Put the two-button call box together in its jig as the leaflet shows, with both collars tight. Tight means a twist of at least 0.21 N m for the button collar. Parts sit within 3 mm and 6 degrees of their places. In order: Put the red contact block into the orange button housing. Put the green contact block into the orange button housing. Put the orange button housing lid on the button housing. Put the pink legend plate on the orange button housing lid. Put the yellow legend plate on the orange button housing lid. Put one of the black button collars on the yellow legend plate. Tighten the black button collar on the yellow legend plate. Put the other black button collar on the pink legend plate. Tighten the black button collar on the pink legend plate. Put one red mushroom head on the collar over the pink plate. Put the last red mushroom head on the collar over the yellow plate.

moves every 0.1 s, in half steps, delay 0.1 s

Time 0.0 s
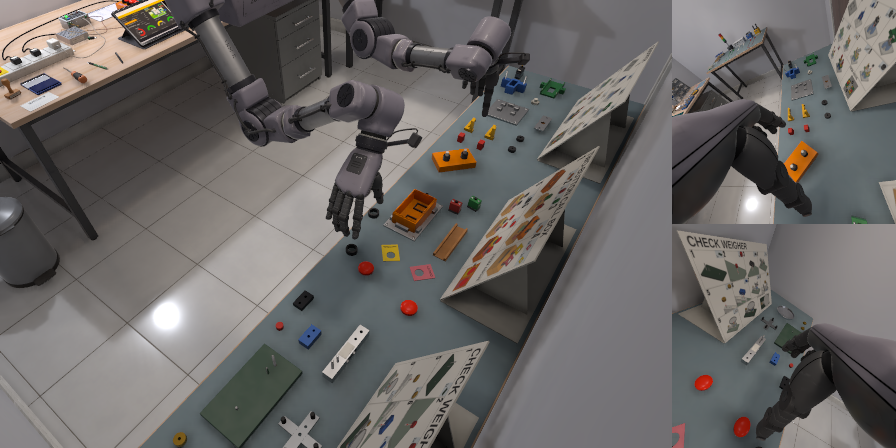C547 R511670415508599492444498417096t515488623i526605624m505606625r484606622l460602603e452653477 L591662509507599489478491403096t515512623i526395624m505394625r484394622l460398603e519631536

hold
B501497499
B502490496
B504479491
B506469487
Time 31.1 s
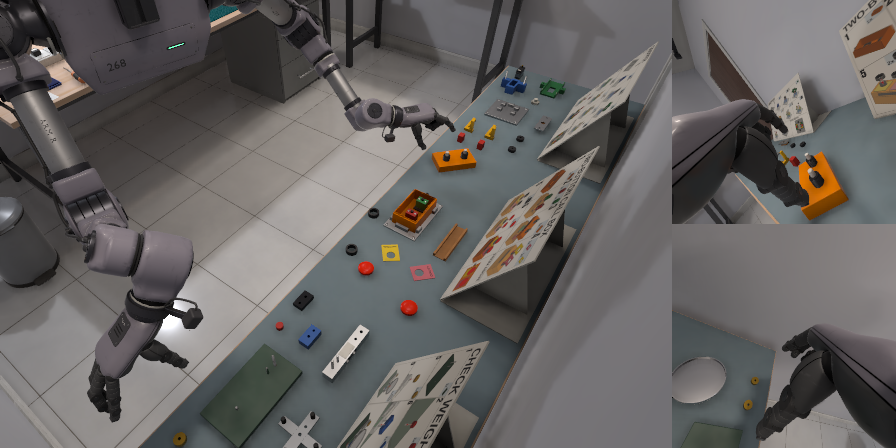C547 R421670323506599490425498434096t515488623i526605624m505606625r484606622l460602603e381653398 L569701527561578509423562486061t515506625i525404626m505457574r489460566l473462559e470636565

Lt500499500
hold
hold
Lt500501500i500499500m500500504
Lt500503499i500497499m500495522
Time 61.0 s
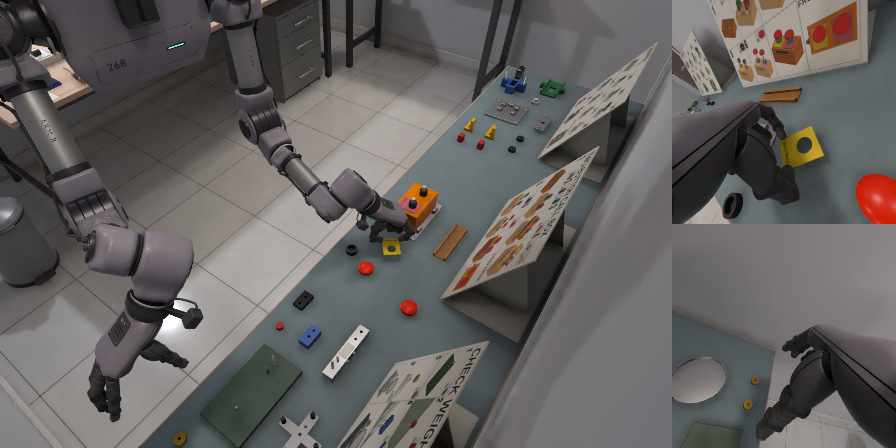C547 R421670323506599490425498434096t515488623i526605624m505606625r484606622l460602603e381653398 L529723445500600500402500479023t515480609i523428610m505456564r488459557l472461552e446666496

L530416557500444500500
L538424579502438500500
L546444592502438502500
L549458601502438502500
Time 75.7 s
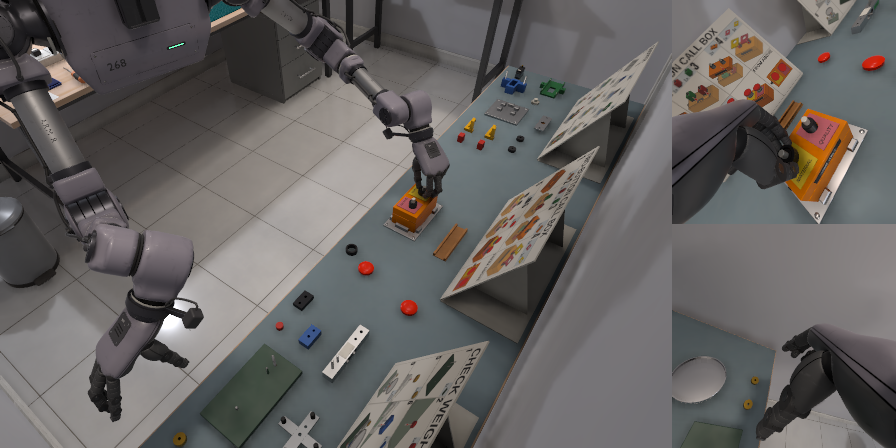C547 R422670324506599490425498434096t515488623i526605624m505606625r484606622l460602603e381653398 L553709476501600501455500589024t516473624i522434625m505434624r488457556l472460551e485639551

L502502500500596502500
L502502500500602502500
L502502498500608502500
L502502498500614500500t500481494i499510497
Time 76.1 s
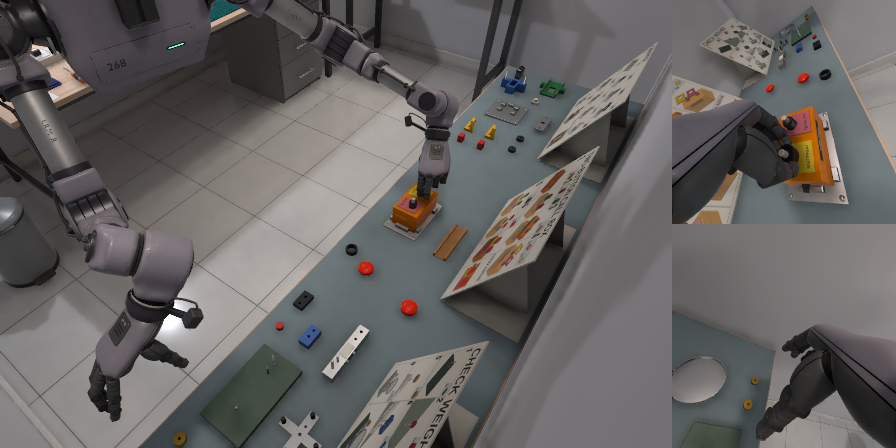C547 R421670324506599490425498434096t515488623i526605624m505606625r484606622l460602603e381653398 L553709477501600500532499595024t517472624i522433625m505433624r488457556l472460551e496637541

L502502498502614500500
L502502498504614501500t499482494i499510497
L501502496504610503500t499487496i499508498m500507498
L499500496504590503500t500496499i500503499m500503499
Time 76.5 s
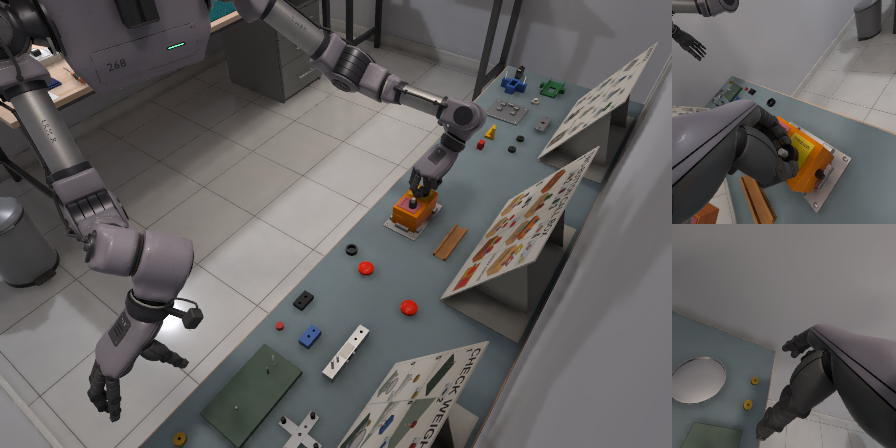C547 R421670323506599490425498434096t515488623i526605624m505606625r484606622l460602603e381653398 L554709477502600499591499542024t517471624i522432625m505432625r488457556l472460551e503640513

L499500496504556503500t500501500i500500501m500501500
L499500496504512501500i500499500m500499500
L498500498502474500500t500501500
L500500502500434500500i500499500m500499500
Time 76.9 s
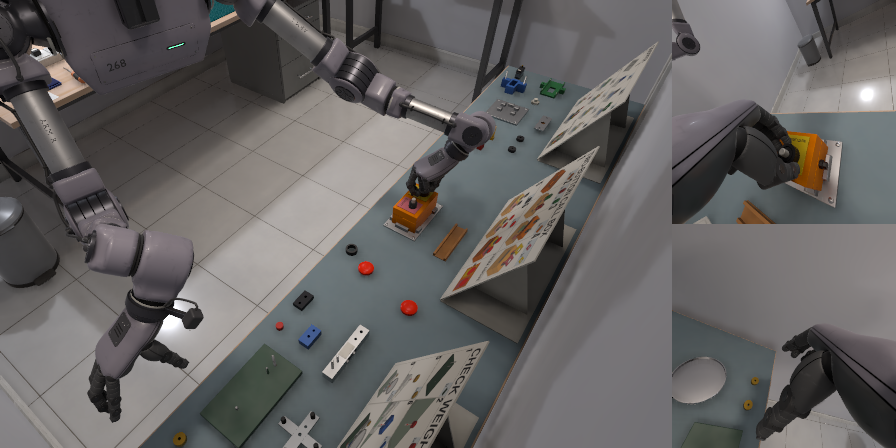C547 R422670323506599490425498434096t515488623i526605624m505606625r484606622l460602603e381653398 L554709476501600499599499515028t517474624i522431626m505431625r488457556l472460551e506637496

L500498502500406500500t500502500i500497500m500497500
L498496502500392500500t500503500
L496494499498388502500t500502500i500498499m500498500
L496496499496388501500t499502500i500499500r500502504l500501503
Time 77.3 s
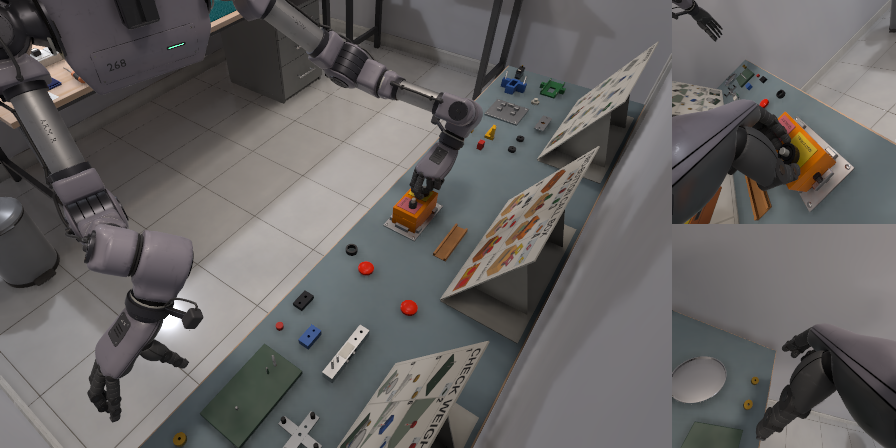C547 R421670323506599491425498434096t515488623i526605624m505606625r484606622l460602603e381653398 L554708477502600502568498573032t517476624i523428626m505429625r488457556l472460551e502640518

L498498500496390501500i500501500r500503506l500501504
L498500500496394499500t498502500i500501500r500503507l500501504
L498500498496398499500r500501505l500501505
L496498497496404499500t499501500r500500504
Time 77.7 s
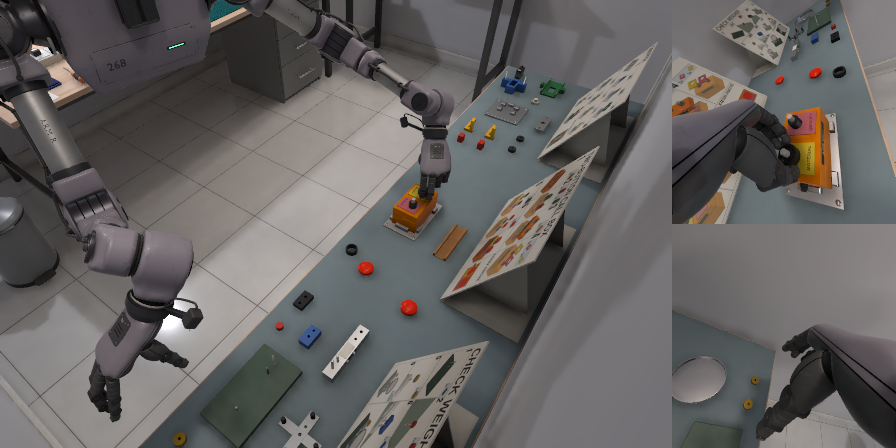C547 R421670323506599491425499434096t515488623i526605624m505606625r484606622l460602603e381653398 L554708477500600502507498600034t516477624i523428625m505428625r489460562l473461554e494636544

L499498496496406497500l500501504
L499498496496406497500l500501502
L499500496498404498500r500500501
L500500498498400498500
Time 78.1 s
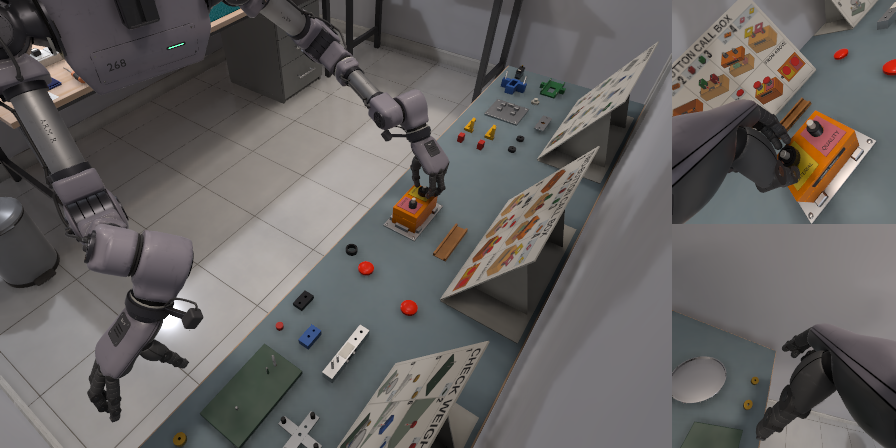C547 R421670323506599491425498434096t515488623i526605624m505606625r484606622l460602603e381653398 L553708476500600500442499581034t515478624i523429625m505428625r489460565l473462559e483640552

L502500498500394498500
L502500498500390498500
L502500498500390498500
L502500498502388498500
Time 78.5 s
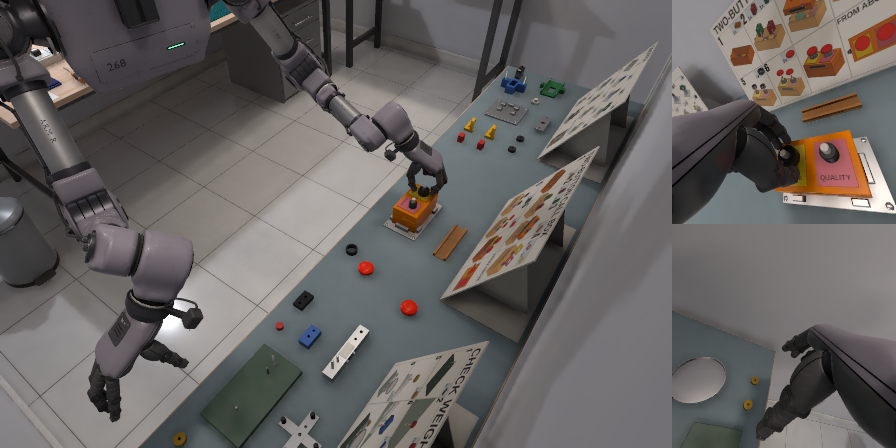C547 R421670323506599490425498434096t515488623i526605624m505606625r484606622l460602603e381653398 L553708476500600499401500511034t515478624i523429625m505428625r489460566l473462559e471654540

L502500498502388498500
L502500498502388500500
L502500498502386500500
L502500498502386500500t500498500i500501500m500501500
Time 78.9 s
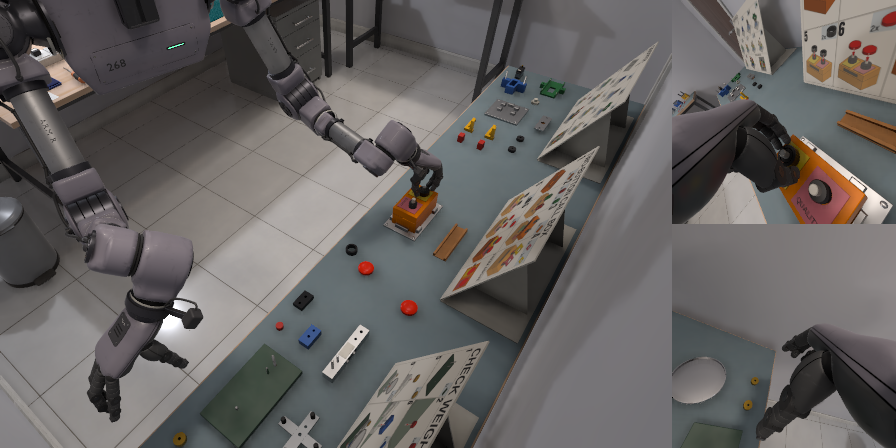C547 R421670323506599490425498434096t515488623i526605624m505606625r484606622l460602603e381653398 L553708476500600498423499436034t515478624i523429625m505428625r489460566l473462559e469661516

L502500498502388500500t500495500i500504500m500504500
L500500502502396502500
L500498502504416503500t500496500i500504500m500504500
L500498500504450503500i500501500m500501500
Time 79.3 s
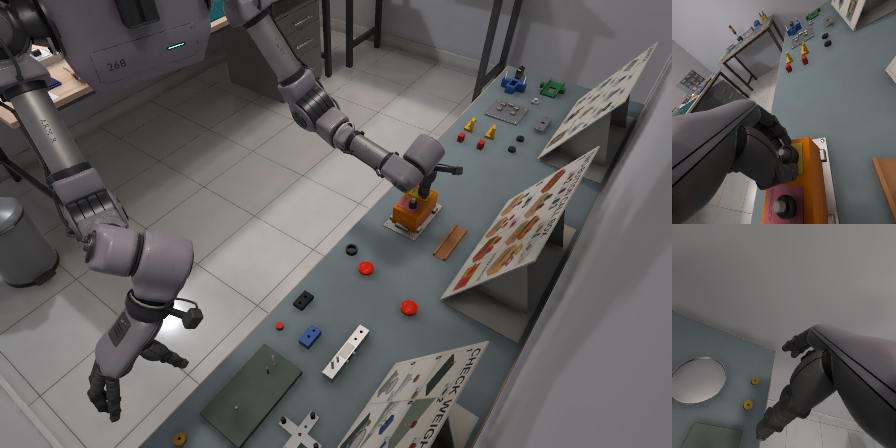C547 R422670323506599490425498434096t515488623i526605624m505606625r484606622l460602603e381653398 L554708476501600498489499401028t515474624i522432625m505431625r489460566l473462559e480657496

L498500500502492500500t501484495i499507498m500507497r500500498l500500498
L498500500500532500500t503471489i499514495m500513494r500500497
L498500500500572500500l500500497
L500500500502598500500t503472489i499516495m500515494r500500497
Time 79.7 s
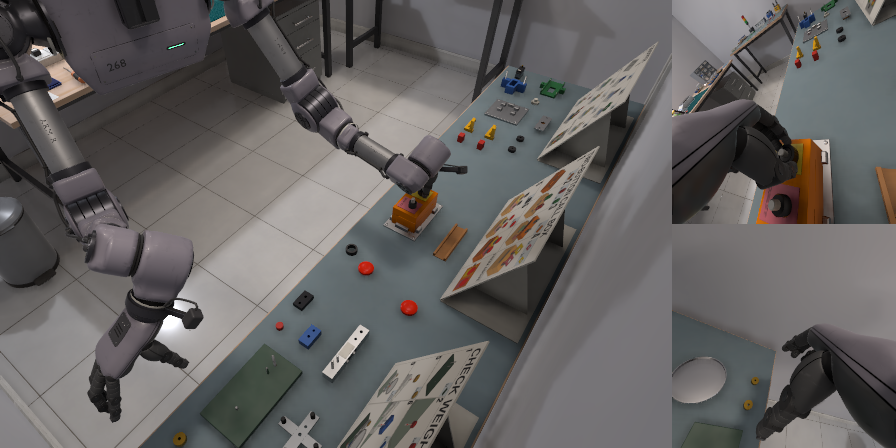C547 R421670323506599490425498434096t515488623i526605624m505606625r484606622l460602603e381653398 L554708476501600499485499401024t515471623i522433625m505432624r489460564l473462558e482656494

L500500500502606498500t503469487i499517495m500516494r500500497l500500498
L498498500500612498500t503468487i499518495m500517494l500500498
L500498500500612500500t503469487i499517495m500516494r500500497l500500498
L500500502500612500500t503472489i499516495m500515494l500500498
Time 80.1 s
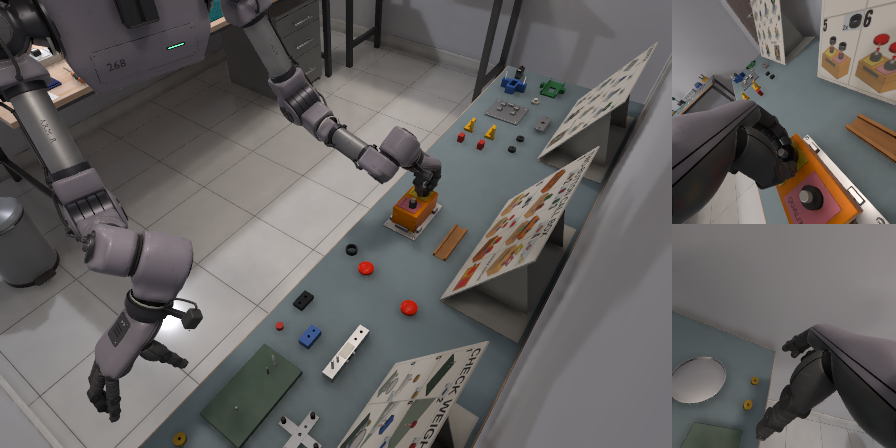C547 R421670323506599491425498434096t515488623i526605624m505606625r484606622l460602603e381653398 L553708476500600500420500440023t515471624i522433625m505432625r489460561l473462555e471661510

L500500500500610498500t503475491i499513496m500512495r500499497l500499498
L500500502498614498500t503479493i499511497m500510496l500499498
L500500500498614500500t502481494i499509497m500509497r500499498l500499498
L500500500498612500500t502483495i499509498m500508498r500499498
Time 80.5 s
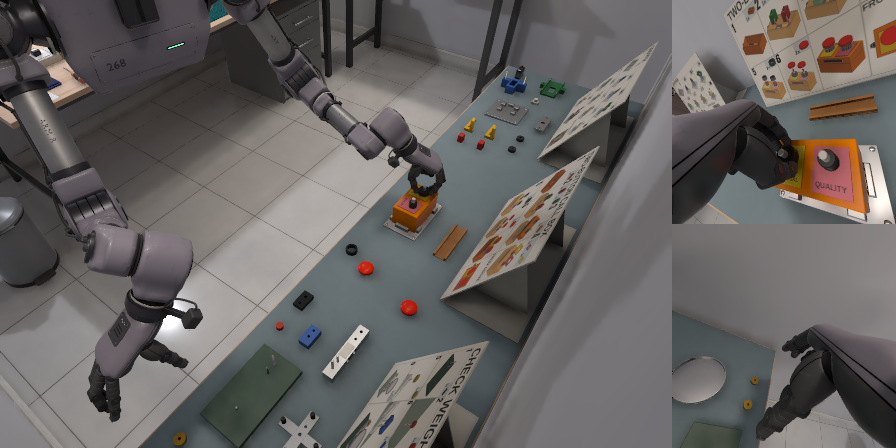C547 R421670324506599491425498434096t515488623i526605624m505606625r484606622l460602603e381653398 L553708476501600501401501515024t516471624i522433625m505433625r488459557l473461553e469657534

L500500500498606500500t501484495i499508498r500499499l500499499
L502500500498602502500t501483495r500499499
L502500500500596502500t501482495i499509498m500508497l500499499
L502500500500590500500t501479493i499510497m500509496
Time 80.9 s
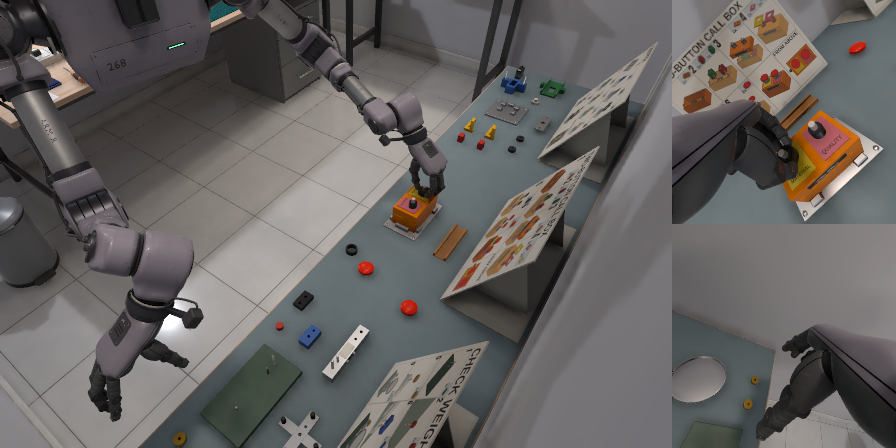C547 R421670324506599491425498434096t515488623i526605624m505606625r484606622l460602603e381653398 L553709476501600501432500573024t516472624i522433625m505433625r488458556l472461551e480643550

L502500500500592500500
L502500500500592502500
L502500498500598502500t502476492i499511497m500510497
L502500498500604502500t502475491i499512496m500511496
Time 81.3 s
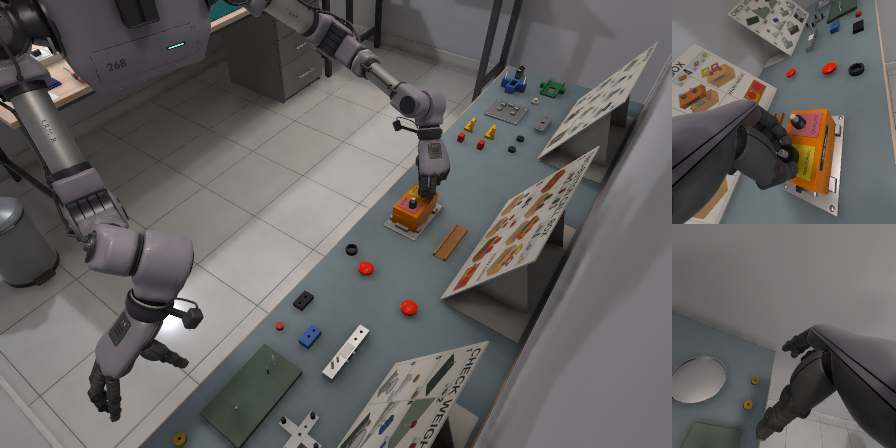C547 R421670324506599490425498434096t515488623i526605624m505606625r484606622l460602603e381653398 L553709477502600501499499600024t516472624i522434625m505433624r488457556l472460551e492636548

L502500498500610502500t502474491i499513496
L502500498500612502500
L503500496502612502500t501475491
L503500496504610503500
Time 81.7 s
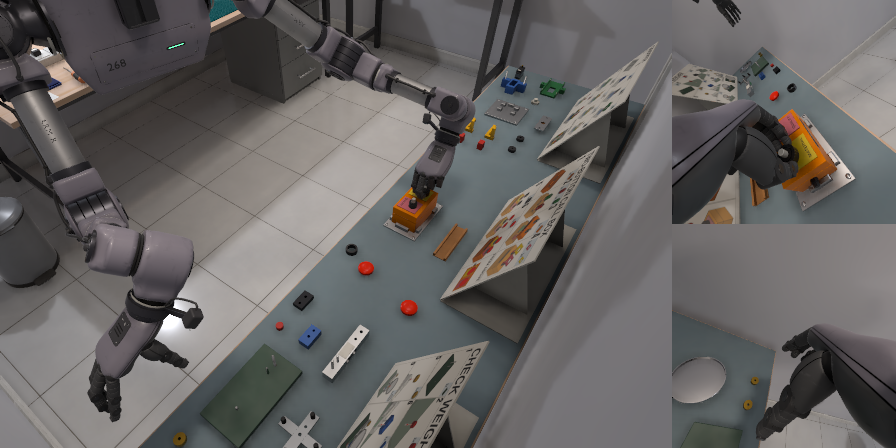C547 R421670323506599490425498434096t515488623i526605624m505606625r484606622l460602603e381653398 L554709477502600499569499572023t516471624i522433625m505433625r488457556l472460551e500640526

L501498496504608503500t500483495i499509498m500508498
L499498496502586502500t500495499i500503499m500503499
L497498495502558500500t500501500i500501500m500500499
L497498495504528501500i500499500m500499500
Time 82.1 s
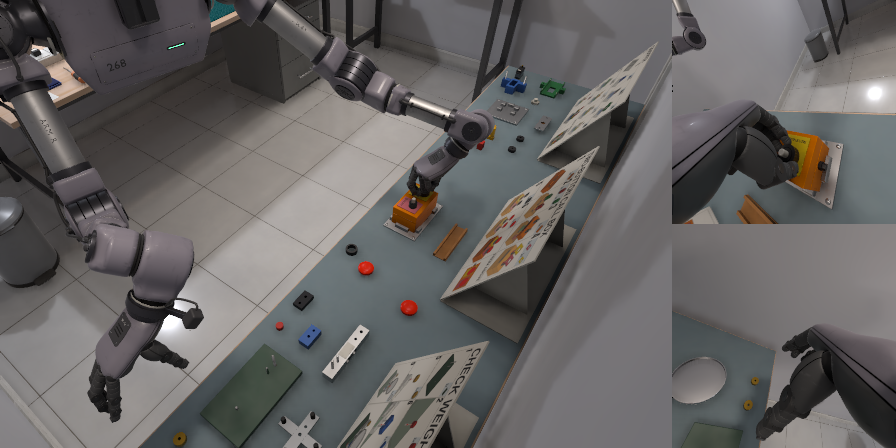C547 R422670323506599490425498434096t515488623i526605624m505606625r484606622l460602603e381653398 L554708477501600498599500514025t517472624i522432625m505432625r488457556l472460551e506637499

Lt499500500m500499500
L500500498t499500500i500499500m500499500
L500500500500500500500t500502500i500497500m500497500
hold
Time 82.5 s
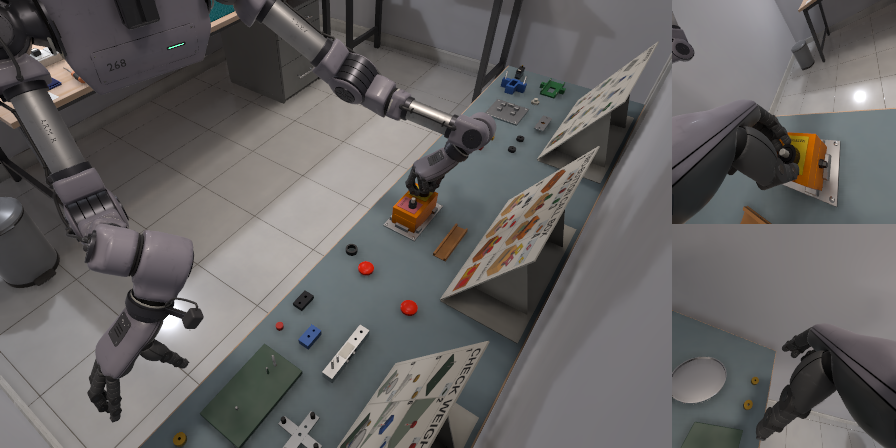C547 R421670323506599490425498434096t515488623i526605624m505606625r484606622l460602603e381653398 L554708477500600500600500506028t516474624i522431625m505431625r488457556l472460551e506636495

Lt500502499
Lt499502500m500500501r500501503l500501502
Lr500502506l501502505
L500500500500496500500r500503507l501503506
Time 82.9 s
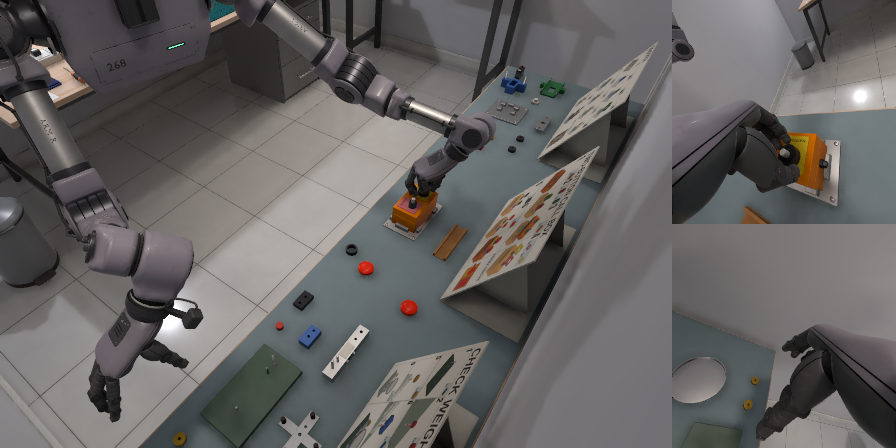C547 R421670323506599490425498434096t515488623i526605624m505606625r484606622l460602603e381653398 L554708477501600500600499506033t516477624i523428625m505429625r488458557l472461552e506637495

L500500500500482500500r500501506l500501505
L500500500500458500500m500499499r500500504l500500504
L499500504500426500500r500500503
L499498504498404500500m500499500r500500502l500500502
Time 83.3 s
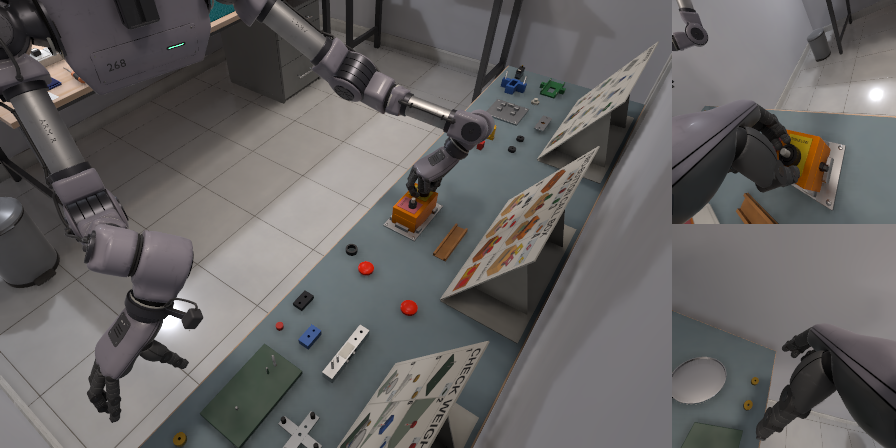C547 R421670323506599490425498434096t515488623i526605624m505606625r484606622l460602603e381653398 L554708476501600500596499527034t516477624i523428625m505429625r489460564l473462558e505638499

L499496504498392500500
L498496500496388501500
L496496497496388501500
L496498497496388499500
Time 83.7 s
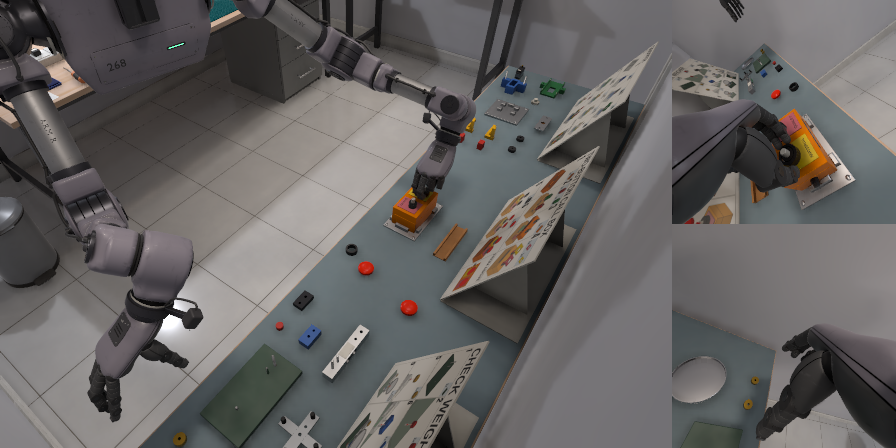C547 R421670323506599491425498434096t515488623i526605624m505606625r484606622l460602603e381653398 L554708477501600501551498586034t515477624i523428625m505428626r489460566l473462559e500640526

L498500498496396499500
L498500498496400499500
L498500498496404499500
L497500495496406497500
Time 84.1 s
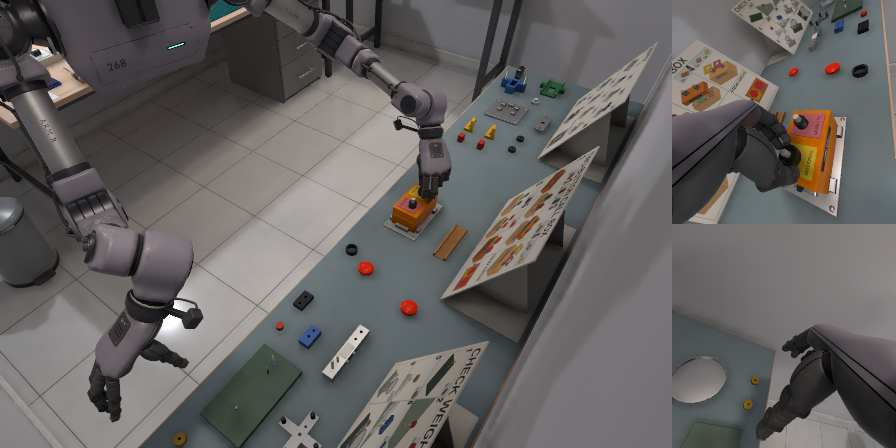C547 R421670323506599491425498434096t515488623i526605624m505606625r484606622l460602603e381653398 L553708477500600502488498599034t515477624i523428625m505428626r489460566l473462559e492635548

L497500495496404497500
L499498496496402497500
L501500496498400498500
L503500496500394498500
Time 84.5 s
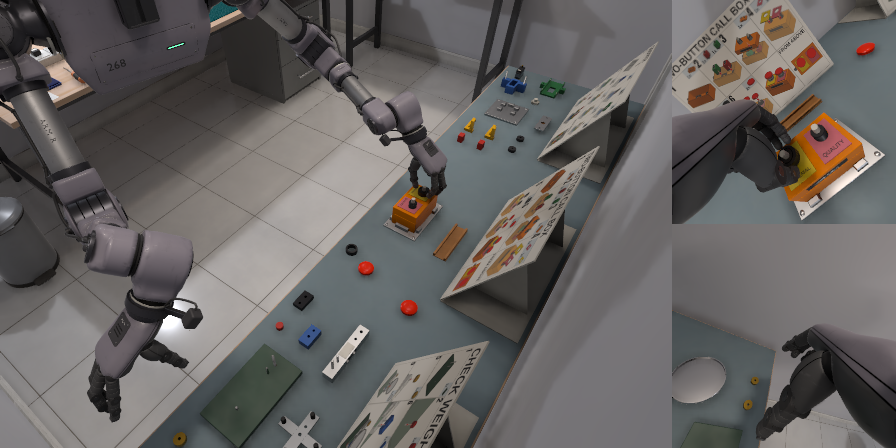C547 R421670323506599490425498434096t515488623i526605624m505606625r484606622l460602603e381653398 L553708476499600500422499562034t515477624i523428625m505428626r489460566l473462559e480643550

L503500496501390496500
L502500498501390496500
L502500498500388498500
L502500498502388500500
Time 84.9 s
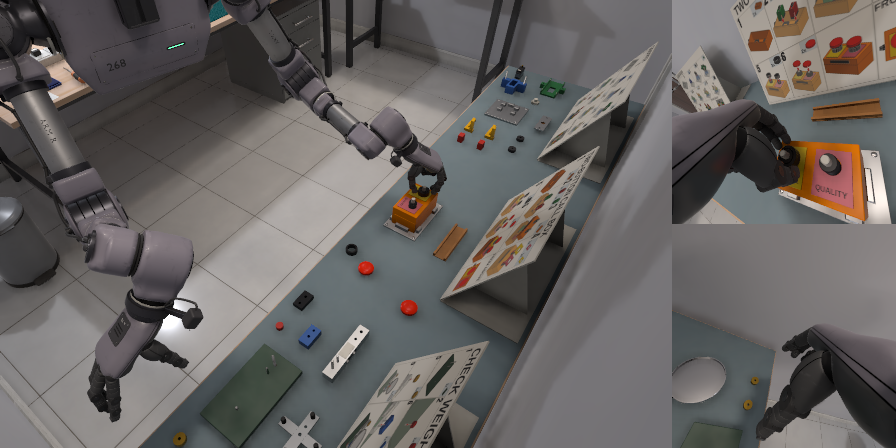C547 R421670323506599490425498434096t515488623i526605624m505606625r484606622l460602603e381653398 L553708476500600499401500489034t515477624i523428625m505428626r489460566l473462559e469657533

L502500498502388500500
L500500498502388500500
L500502498502388500500t500498500i500502500m500503500
L502502500502388500500t500496500i500505500m500505500
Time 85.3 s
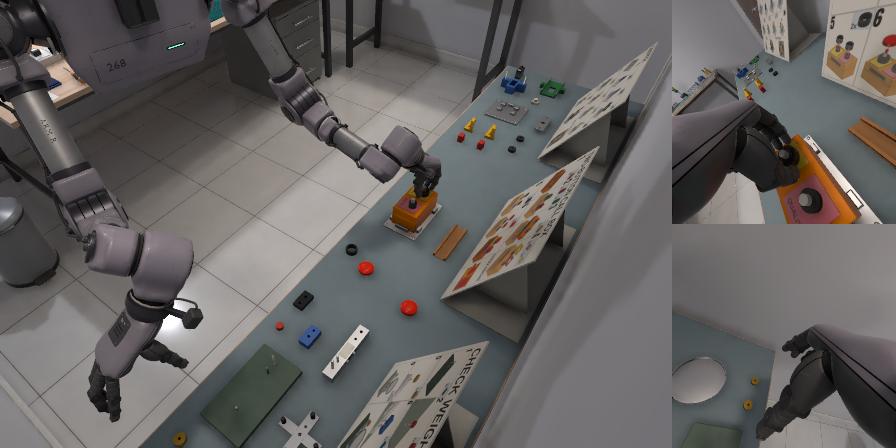C547 R421670323506599490425498434096t515488623i526605624m505606625r484606622l460602603e381653398 L554708476501600498439499421034t515477624i523428625m505428626r489460566l473462559e471661510

L502500500502398502500m500506500
L500498500502420502500t499496500i500505500
L500498500502454502500t500498500i500501500m500502499
L498500498502496500500t501485496i499507498m500509496r500500498l500500498
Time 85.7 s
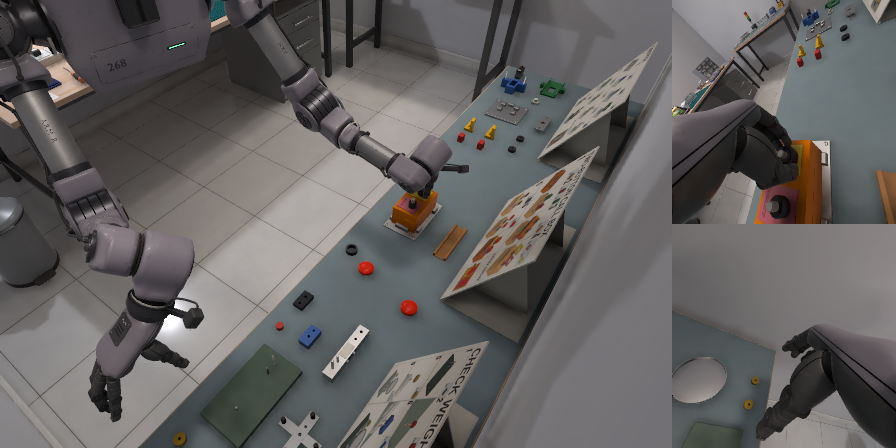C547 R422670323506599490425498434096t515488623i526605624m505606625r484606622l460602603e381653398 L554708476501600499495499400027t515474624i522433625m505431626r489460566l473462559e482655494

L498500498502536500500t503473490i499513496m500515493r500500497
L496502499502574500500t503471489i499514495m500516493l500500497
L498502500500598500500i499515496m500517494r500500497
L498500500500610500500t502474490m500516494r500500497l500500498
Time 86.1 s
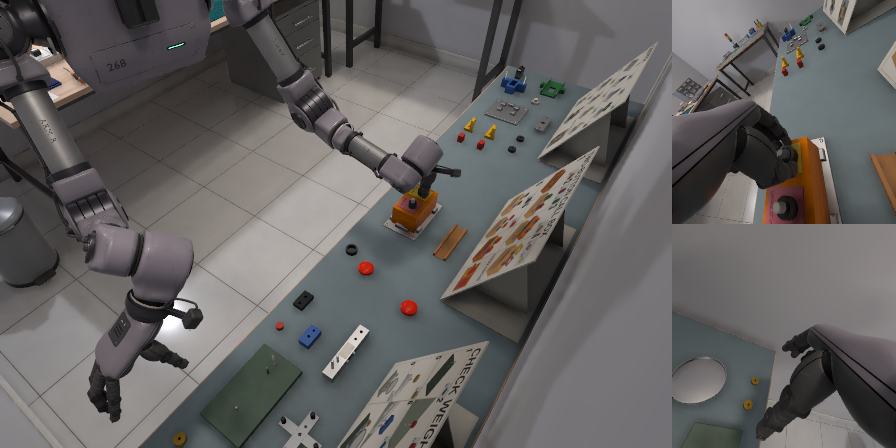C547 R422670323506599490425498434096t515488623i526605624m505606625r484606622l460602603e381653398 L554709476501600500466500406023t516471624i522434625m505432625r489460563l473462557e479657497

L498500500500610500500t502476491i499513496l500500498
L498500502500612498500t501478492i499511496m500513495r500500497l500500498
L498500502500610498500t501482494i499509497m500511496l500500498
L498500502500612498500t501484496i499507498m500509497r500499497l500499498
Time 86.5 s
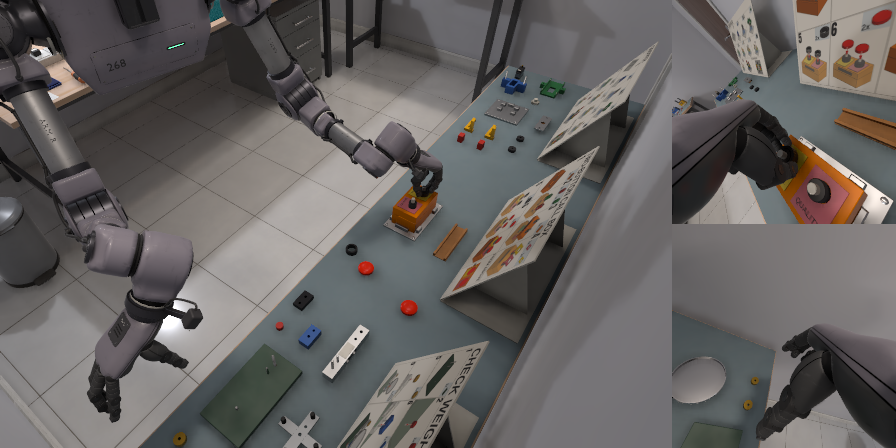C547 R421670323506599490425498434096t515488623i526605624m505606625r484606622l460602603e381653398 L554709476500600500409500458023t516472624i522434625m505433625r489460560l473462555e469661516

L500498502500610500500t501485496l500499498
L500498502500612500500r500499498l500499498
L500500502498610500500t500485496i500507498r500499499
L500500502498606500500t500484495r500499499l500499499
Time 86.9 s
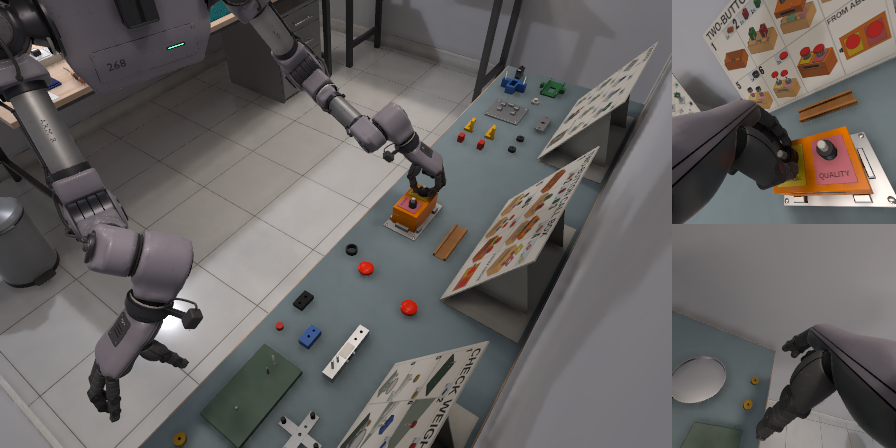C547 R421670323506599491425498434096t515488623i526605624m505606625r484606622l460602603e381653398 L553709476500600501407500536024t516473624i522434625m505433625r488459557l473461552e471654540

L502498502498600500500t500481495i499508498m500510497r500499499
L502500502498596500500t500480494i499509498m500510496r500499499l500499499
L504500503500592502500t501479493m500511496
L504500503500590502500
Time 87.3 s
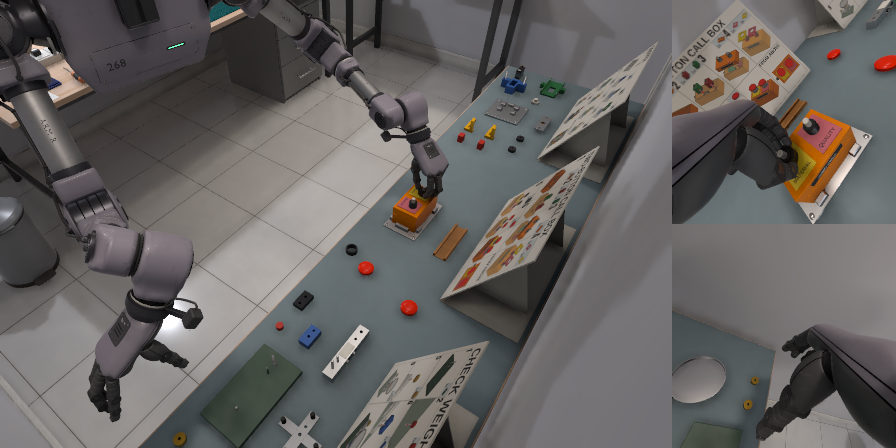C547 R421670324506599490425498434096t515488623i526605624m505606625r484606622l460602603e381653398 L553709476501600501453500589024t516472624i522435625m505433625r488457556l472460551e483640551

L504500501500592500500t500480494m500510496
L504498501500596500500t500481495m500510497
L504500501500604500500t499482495
L504500499500610502500t499483495i499508498m500509497
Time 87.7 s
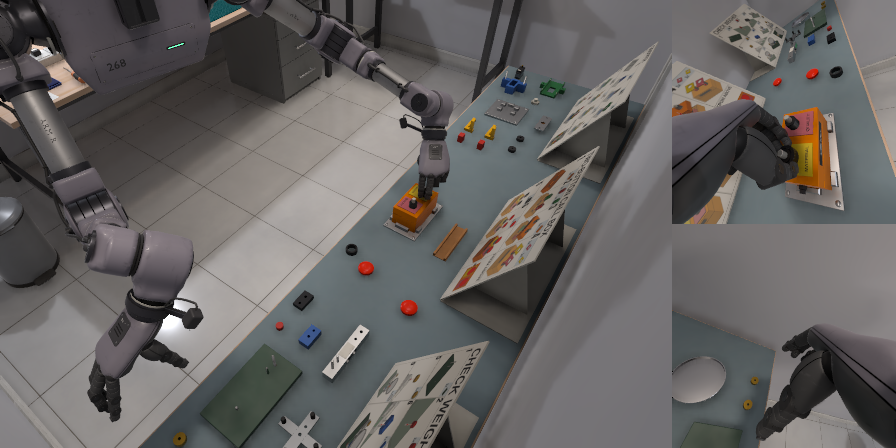C547 R421670324506599490425498434096t515488623i526605624m505606625r484606622l460602603e381653398 L553709477501600501519499598024t516472624i522434625m505433626r488457556l472460551e494636544

L504500499500610502500t499485496
L504500499502614500500t499486496i500507498m500508497
L502502498502612500500
L501500496504604501500t499491498i500505499m500505498
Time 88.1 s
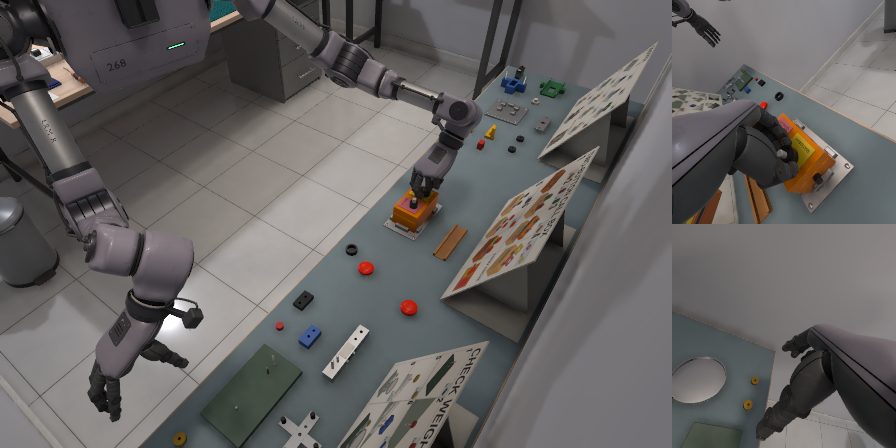C547 R421670324506599490425498434096t515488623i526605624m505606625r484606622l460602603e381653398 L554709477502600499584499555024t516472624i522434625m505433626r488457556l472460551e502640518

L499498494504578503500t500498500i500501500m500502500
L499500494504548503500t500501500i500500501m500500501
L499500496502506500500i500499500m500499500
L498500498500466498500t499500500
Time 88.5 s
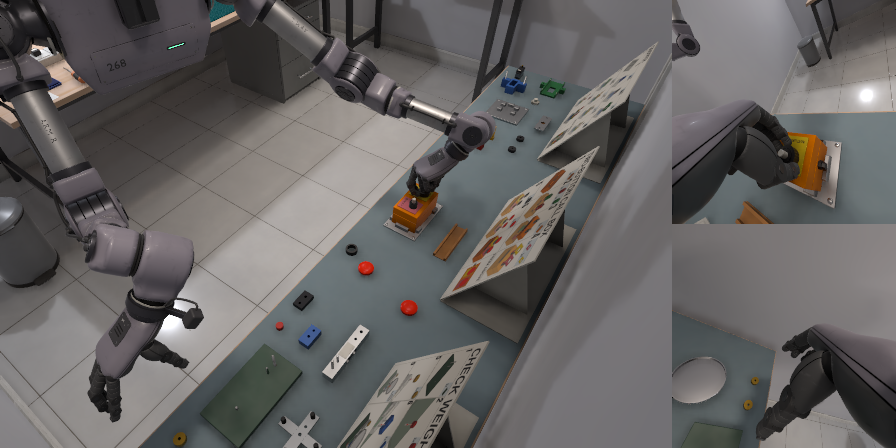C547 R422670323506599490425498434096t515488623i526605624m505606625r484606622l460602603e381653398 L554709477500600499599500511027t517474624i522432626m505432626r488457556l472460551e506637496

L500500502500426498500t499500499i500499499m500498499
L500498502500400500500t500503500i500497500m500496500
L500496502498388502500i500497500
L498494500496390501500
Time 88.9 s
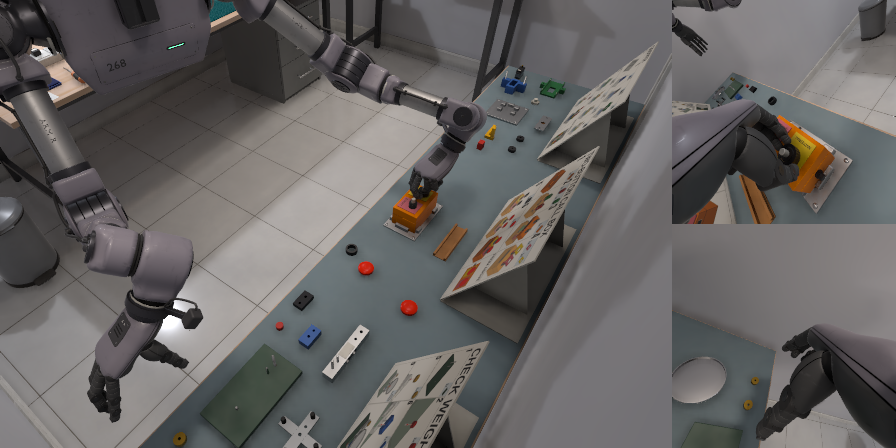C547 R421670323506599491425498434096t515488623i526605624m505606625r484606622l460602603e381653398 L554709477502600501579498562032t516476624i523430626m505429626r488457556l472460551e503640512

L498496500496390501500t499501500r500502504l500501503
L498498500496392499500r500503506l500501504
L498500500496394499500r500502508l500501504
L498500498496400499500l500501505
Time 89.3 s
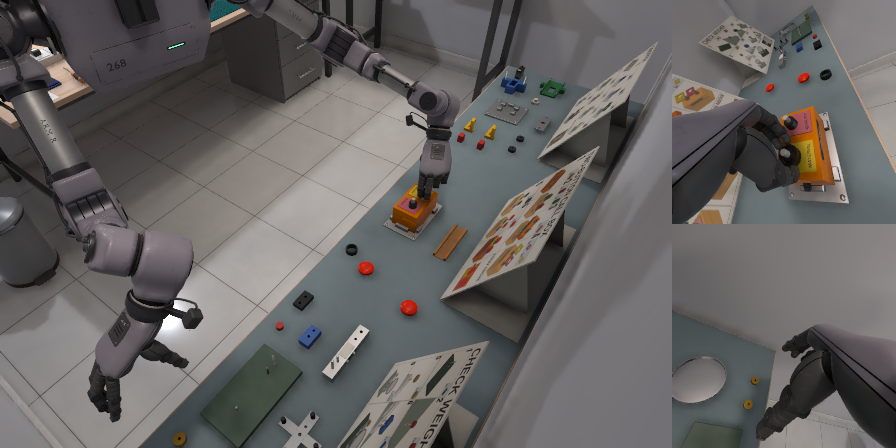C547 R421670323506599491425499434096t515488623i526605624m505606625r484606622l460602603e381653398 L554708477501600502521498598034t516477624i523428626m505428626r488459559l473461553e496637540

L498500498496404499500m500500499r500500504l500501504
L499498496496408497500l500501504
L499498496496406497500r500500502
L501500496496404497500
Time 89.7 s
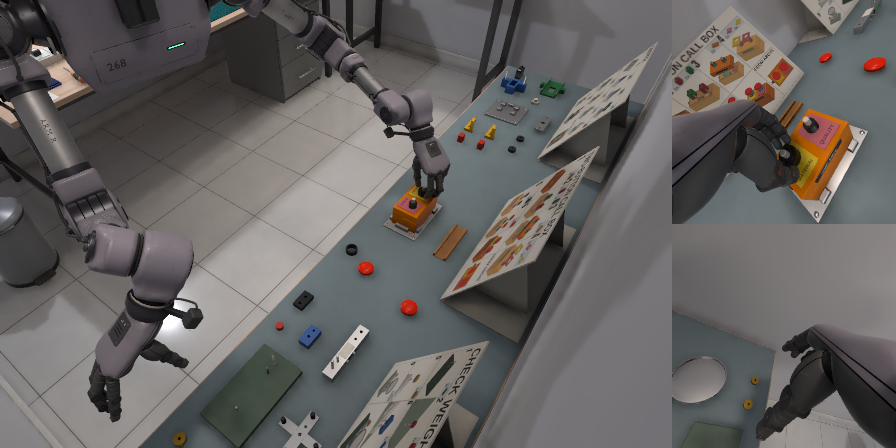C547 R421670323506599491425498434096t515488623i526605624m505606625r484606622l460602603e381653398 L553708476500600501447499585034t515477624i523428626m505428625r489460565l473462559e486638551

L500500498498396498500
L502500498500392498500
L503500496500388498500
L502500498500386498500
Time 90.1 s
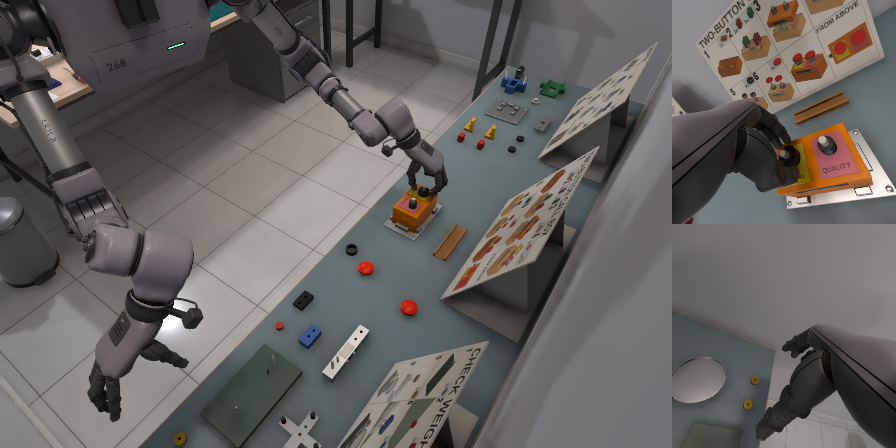C547 R421670324506599490425498434096t515488623i526605624m505606625r484606622l460602603e381653398 L553708476499600499403500526034t515477624i523428626m505428625r489460566l473463559e473651544

L502500498502390498500
L502500500502390500500
L502502498502388500500
L502502498504388501500
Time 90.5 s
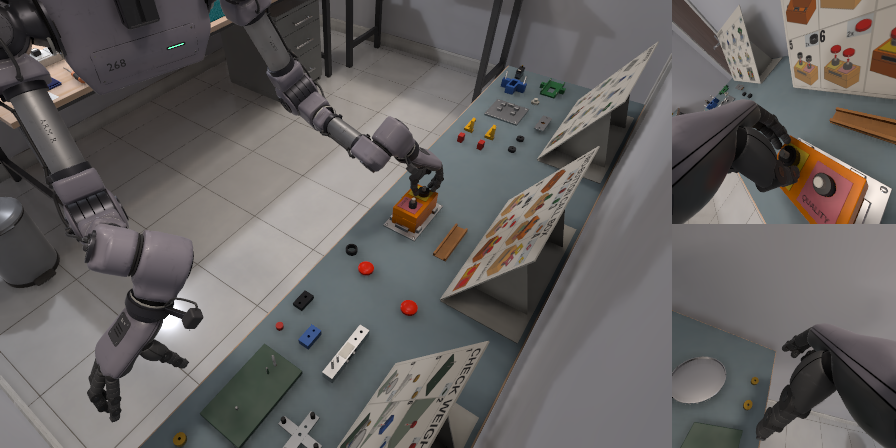C547 R421670323506599490425498434096t515488623i526605624m505606625r484606622l460602603e381653398 L553708476500600498414499450034t515477624i523428626m505428625r489460566l473463559e469661521

L502502498504388501500t500498500i500503500m500502500
L502500500502388500500t500496500i499506500m500504500
L502500502502398500500t500496500
L500498500502422502500t500496500m500504500
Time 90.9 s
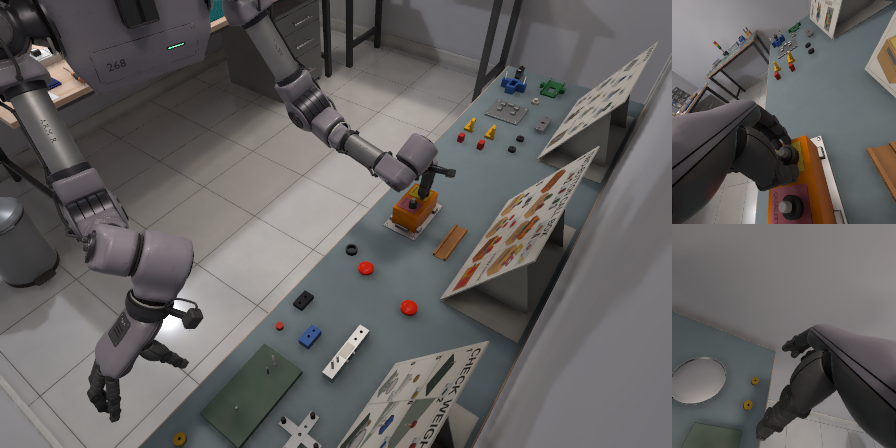C547 R421670323506599490425498434096t515488623i526605624m505606625r484606622l460602603e381653398 L554709476501600499476499403029t515475624i522432626m505430625r489460566l473463559e477659499

L498498500502452502500i500503499m500501499
L498500500502478502500t501484495i499510497m500508497r500500498l500500498
Lt503472490i499516495m500514495r500500497
Lt503469487i499517494m500515494l500500497
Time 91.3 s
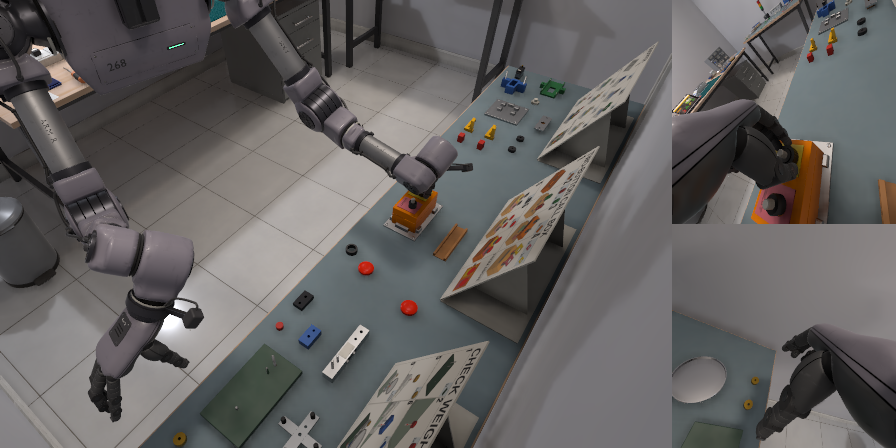C547 R422670323506599490425498434096t515488623i526605624m505606625r484606622l460602603e381653398 L554708476501600500506500400025t515472624i522434625m505432625r489460565l473462558e484654491

L498500500500500500500t503470488i499518494m500516494r500500497
L498500500500506500500t503472489i499517494m500515494r500500497l500500498
L498500500500524500500t503474490i499516495m500515495l500500498
L498500500500548500500t502477492i499514496m500513496r500500497l500500498
